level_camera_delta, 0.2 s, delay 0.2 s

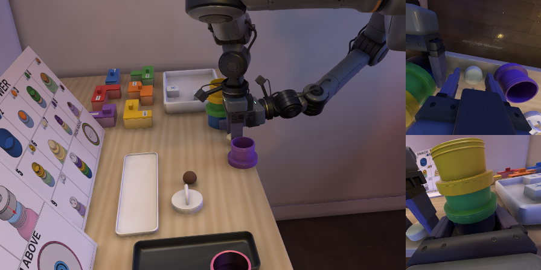R 34 537 1024, -98 9 -18, -18 0 98, 81. L 68 535 913, 0 100 0, 9 0 -100, 59. Base. Camera 557, -2 50 86, 100 3 0

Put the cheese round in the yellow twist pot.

R500500500500500500491 L500501500500500500496 B500500500
